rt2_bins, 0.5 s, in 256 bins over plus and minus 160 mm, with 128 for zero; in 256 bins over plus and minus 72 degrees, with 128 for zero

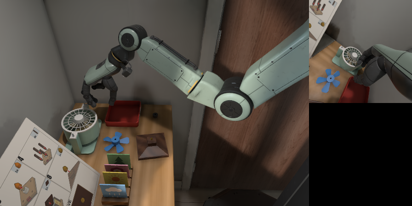R 678 -202 903, 0 0 -100, 100 1 0, 41, tips 20 26 149, 31 86 150, 8 86 150, -14 49 80. Base. Camera 468 411 1426, 3 -76 -65, -100 -4 0

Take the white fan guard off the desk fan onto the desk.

0 175 148 129 128 128 130 163 128 128 128 128 128 128 128 128 128 128 128 128 128 128 128
